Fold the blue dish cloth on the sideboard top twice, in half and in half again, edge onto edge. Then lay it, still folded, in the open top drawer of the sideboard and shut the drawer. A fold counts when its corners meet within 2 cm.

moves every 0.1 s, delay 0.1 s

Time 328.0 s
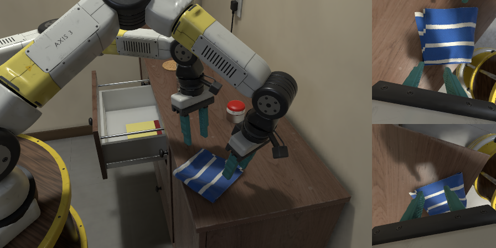C536 R533650401481596519426499433048e471543416 L509649432509599490421501439048e418585460

R478504486496495495500 L486505470500492500500
R474506482495494495500 L483507464500490500500e498505503
R473509481494493494503 L481510463500490500500e499508502
R477512483494493494500 L483514468499490500500e499508501
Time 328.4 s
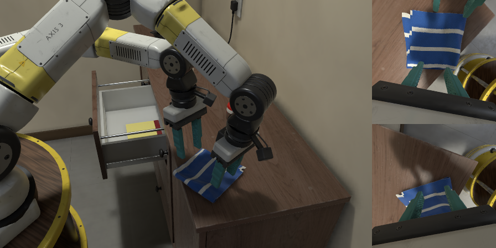C536 R523652395487599511432500427051e463538420 L503652418510599491429501430051e417586461

R483514486494494495500 L486515476499492500500e500508501
R490514491496496497500 L490515485500494500500e500509500
R496513497498498498500 L494514492
R500510501499499499500 L497510497500499500500
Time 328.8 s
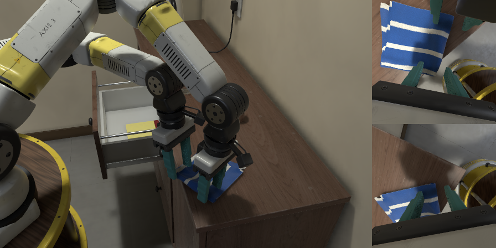C536 R517659390493600504437499422051e460539423 L498659409511599492437501422051e417589461

R502507504 L498506499
R502504503 L498503499
R501501502
hold
